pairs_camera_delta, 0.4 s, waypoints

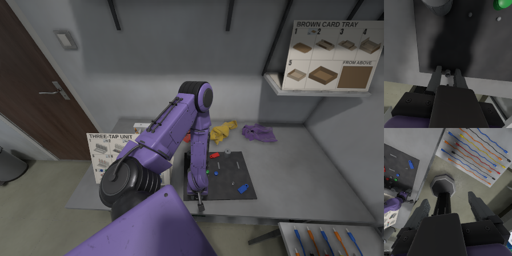R 371 209 203, 0 70 71, 60 57 -56, 94. L 26 355 715, 0 70 71, 100 3 -3, 32. Base. Head 53 45. Camera 784, 0 -70 -71

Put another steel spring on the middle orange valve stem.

R: position x=+0 y=+0 z=-1 | L: position x=+0 y=+1 z=+0 grip=-24 | base forward=+0 left=+0 turn_left=+0.0
